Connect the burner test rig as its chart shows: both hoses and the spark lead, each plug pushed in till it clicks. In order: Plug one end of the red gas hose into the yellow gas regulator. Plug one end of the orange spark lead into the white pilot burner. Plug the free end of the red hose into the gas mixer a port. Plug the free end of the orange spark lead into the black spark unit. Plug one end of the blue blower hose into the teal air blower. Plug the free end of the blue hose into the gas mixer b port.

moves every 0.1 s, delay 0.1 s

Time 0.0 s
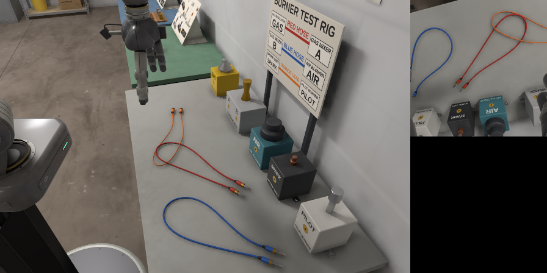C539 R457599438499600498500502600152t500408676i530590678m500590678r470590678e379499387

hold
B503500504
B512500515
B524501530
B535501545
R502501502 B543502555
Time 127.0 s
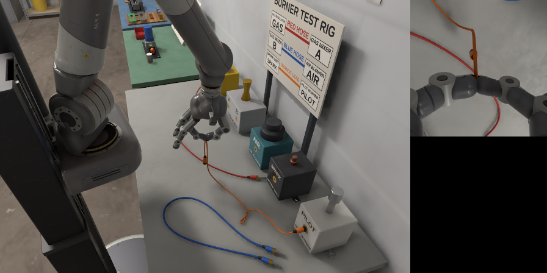C539 R498654436491600499401491493000t500487658i530594676m500506661r470595676e459505401

R487517528500502500500
R478519531500503500500
R475523529500503500500
R481532520500504500500
R491539509500505499500
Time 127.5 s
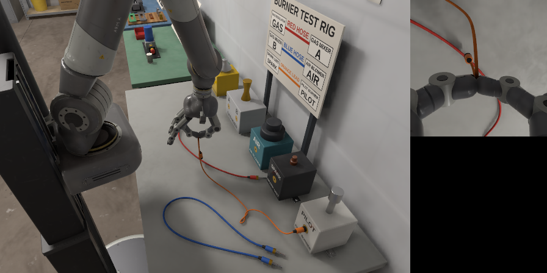C539 R489665451491600499400491499000t500487658i530594676m500506661r470595676e471511411

R504539493501505499500
R513536479501504500500
R514532468501504500500
R512528462500503499500
R508524459500503499500
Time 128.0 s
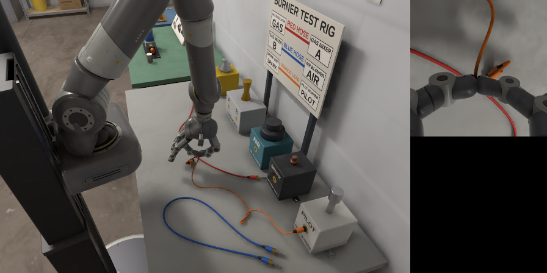C539 R493686442490600500401491507000t500487658i530594676m500506661r470595676e487523414

R507521459500503499500
R512518459
R517515463500501500500
R515512469500502500500
R511509478
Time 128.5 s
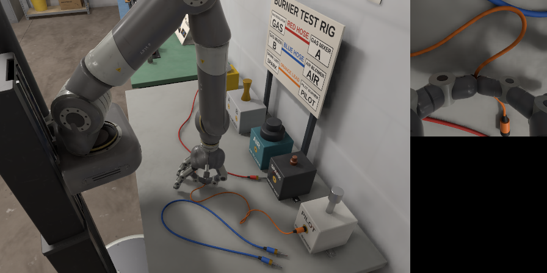C539 R499696420491600501401491511000t500487658i530594676m500506661r470595676e495530402

R506505489
hold
hold
hold
hold
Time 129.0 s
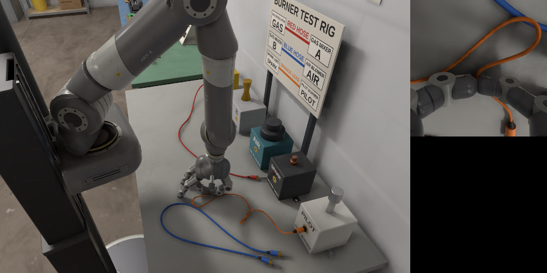C539 R501698416491600501401491512000t500487658i530595676m500506661r470595676e496531400

hold
hold
hold
hold
hold
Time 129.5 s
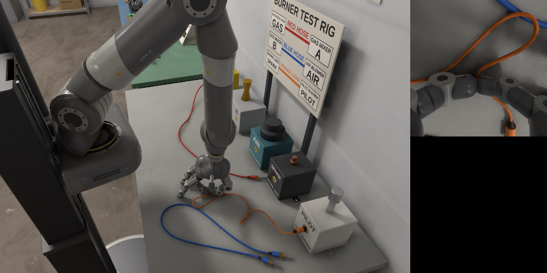C539 R501698416491600501401491512000t500487658i530595676m500506661r470595676e496531401

hold
hold
hold
hold
hold
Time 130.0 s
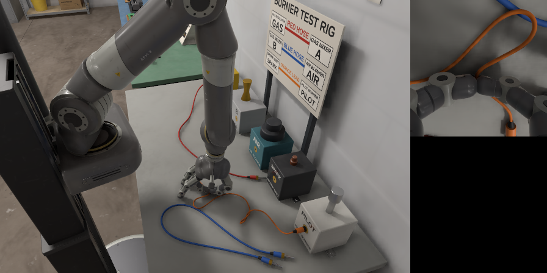C539 R501698416491600501401491512000t500487658i530595676m500506661r470595676e496531401

hold
hold
hold
hold
hold
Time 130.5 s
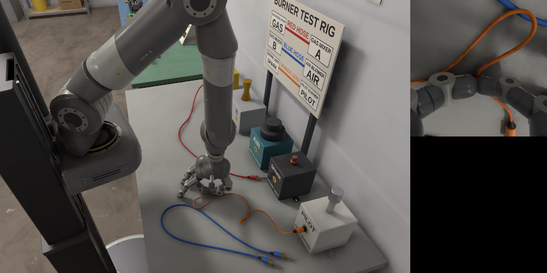C539 R501698416491600501401491512000t500487658i530595676m500506661r470595676e496531401

hold
Rt500514490i500505498m500477482r500505498
R500499500t500502496i500516492m500495493r500518490
Rt500491499i500522487m500512498r500522487
Rt500489500m500516499r500524483
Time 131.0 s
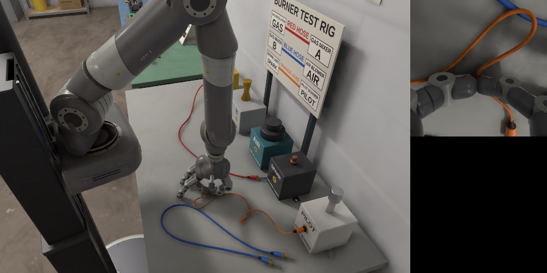C539 R501698416491600501401491512000t500486657i530605672m500507660r470605671e496531401

Rt500488501i500515489m500517500r500514489
Rt500494501i500511492m500509501r500508493
Rt500498500m500502500
hold
hold
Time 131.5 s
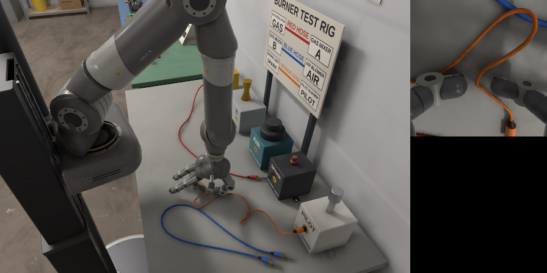C539 R501698416491600501401491512023t500476657i530624658m500522659r470624657e496531401

R500499499m500499501
R500496499
R501492499
R501483501500501500500
R501475503500504500500
R509474507500513500500e481482491
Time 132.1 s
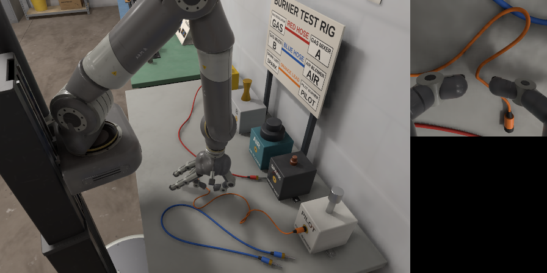C539 R501691416492600501401492515022t500476657i530624658m500521660r470624657e490525396

R520477511500523500500
R527485513500528501500
R529493513500529501500
R528497513500530500500
R527498513500530499500
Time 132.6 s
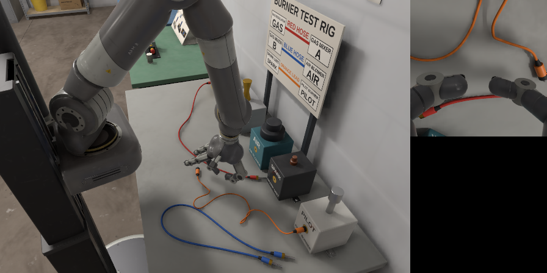C539 R515683423493600504422491562022t500476657i530624658m500521660r470624657e488523397

R526498513500530499500
R526499513500529499500
R527501513499528499500
R527502514498527498500
R526504514497521498500
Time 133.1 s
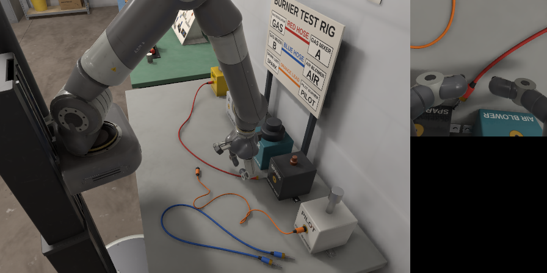C539 R530683430497600505468494594022t500476657i530624658m500521660r470624657e491526405

R524506512496512498500
R515505506497505498500
R505502502
hold
hold
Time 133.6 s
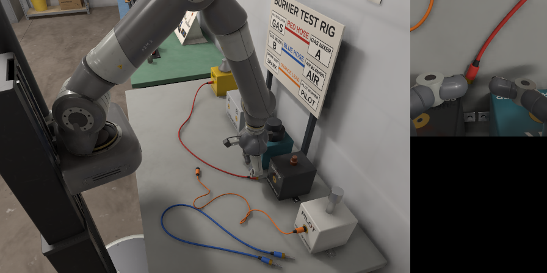C539 R536685433500600502479498598022t500476657i530624658m500521660r470624657e493529413

R499510501
R498521501
R499525500
R499524499500499500500
R499520499
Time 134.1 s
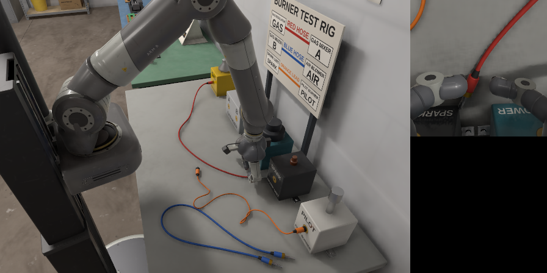C539 R536695433499600502478498598022t500476657i530624658m500521660r470624657e499535414

R499514500500500500500
R500507500
R500502500
hold
hold
R501499500t500504501m500495500
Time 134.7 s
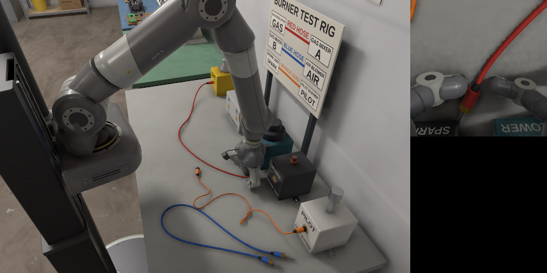C539 R536699433499600502478498598022t500476657i530624658m500521660r470624657e501538415

R502499500t500505501
Rt500505500m500494499
Rt500504500m500494500
Rt500504500m500495500
Rm500495500
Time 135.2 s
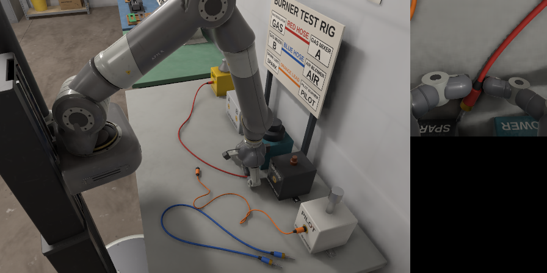C539 R536699433499600502478498598009t500481658i530624658m500513660r470624657e501538415

Rt500499499m500499499
Rt500502498i500500499m500495497r500499502
Rt500503498i500497502m500494497r500497503
Ri500496503r500494505
Ri500498502r500493506
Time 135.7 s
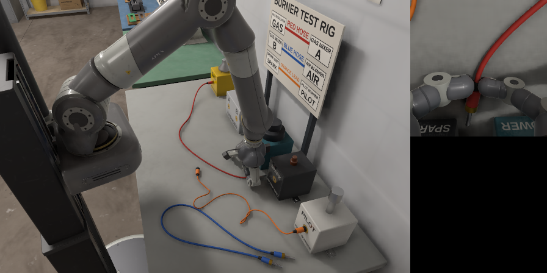C539 R536699433499600502478498598002t500483657i530617664m500509658r470622659e501538415

Rt500503499i500499500m500497499r500492506
R499500500m500496498r500492506
R493496499t500504499i500501499m500495498
R487490497t500505498i500504497m500493497
R485478496r500499500
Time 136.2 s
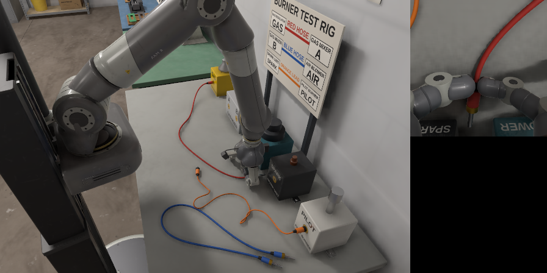C539 R533697433499600502478498598001t500484658i530612667m500509659r470612667e499536415

R487466498t500506497i500505496m500491495
R487459504m500490495
R484460513t500507496m500489494r500501500
R479473527
R474487538499499500500t500508496m500488493r500499501
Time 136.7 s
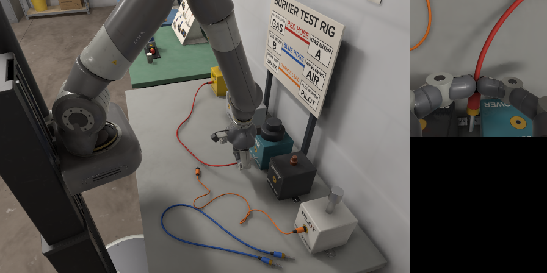C539 R524678438500600502478498598000t500485657i530614666m500508660r470613666e484521415

R472495545e482494534
R473498547t500509496i500503498m500487492r500498501
R476500546t500509495i500502498m500486491r500498501
R480501546499499500500
R483500548t500510494m500484490r500498501
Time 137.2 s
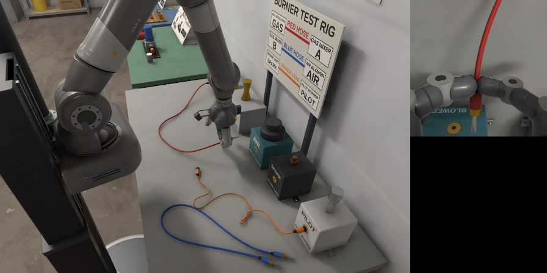C539 R511677464500600500477500597000t500486658i530615665m500509660r470609668e476520433

R484499550i500496503m500483489r500498501
R485500549t500511494i500494504m500482489r500498501
R485501548500499500500
R483502547500499499500t500512493i500496502m500481488r500498501
R481501547t500513493i500496502m500480487r500498502
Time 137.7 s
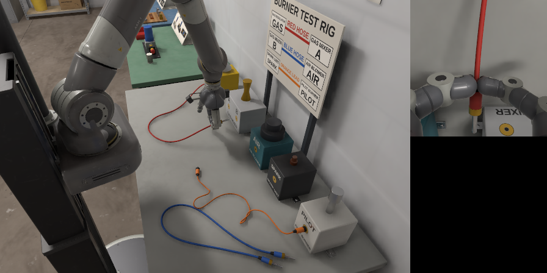C539 R503677492501600499476501597000t500486658i530609669m500508661r470607669e470524449

R479501547t500513492i500496503m500479486r500498502
R479501547500499500500
R482504548500498500500t500514491i500497502m500477484r500497501
R490508547500497499500
R508516536501496499500t500515490i500499500m500476483r500498501
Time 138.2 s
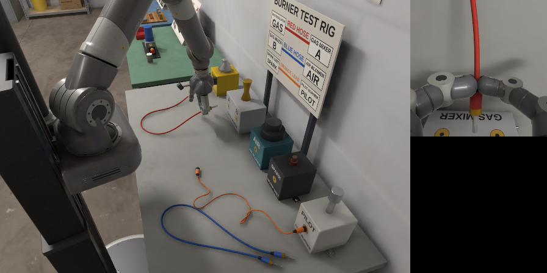C539 R494679518502600498474502596000t500486658i530604672m500509661r470603672e465532464

R524522523501495500500i500498501r500498501
R527521512501495500500t500516490i500497501m500475482
R521515506501496500500
R510507502t500517489i500497501m500474481r500498501
Ri500498501m500473480r500498501
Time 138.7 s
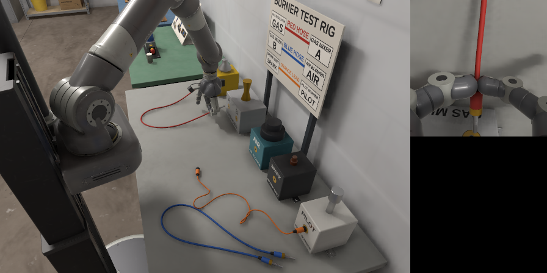C539 R504689526501600498466502594000t500486658i530600673m500509661r470601673e473544469

Rt500517488i500498501m500472479r500497502
hold
R501500500t500518488i500498501m500471478r500497501
R503500500
R505500500t500519487i500497502m500470477r500498501
